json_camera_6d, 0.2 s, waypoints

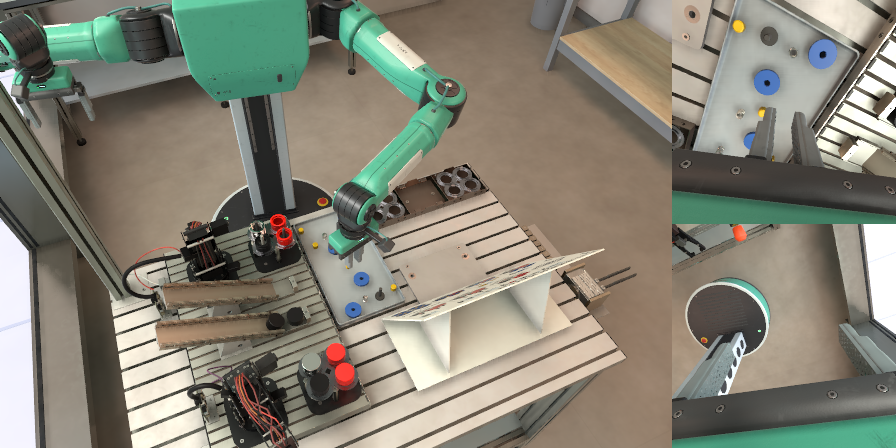R -633 -247 1173, 1 61 79, -98 17 -13, 110. L 42 85 1209, 1 61 79, -79 49 -37, 18. Base. Camera 1926, -1 -62 -78
{"right": {"position": [-0.633, -0.247, 1.173], "rotation": [0.211, 0.771, -0.601, -0.977, 0.170, -0.126], "gripper": 0.110}, "left": {"position": [0.042, 0.085, 1.209], "rotation": [0.618, 0.615, -0.490, -0.786, 0.494, -0.371], "gripper": 0.018}, "base": [0.000, 0.000, 0.000]}

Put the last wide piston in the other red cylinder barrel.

{"right": {"position": [-0.633, -0.246, 1.173], "rotation": [0.211, 0.771, -0.600, -0.977, 0.170, -0.126], "gripper": 0.110}, "left": {"position": [0.081, 0.115, 1.216], "rotation": [0.618, 0.614, -0.491, -0.786, 0.495, -0.370], "gripper": 0.019}, "base": [0.000, 0.000, 0.000]}
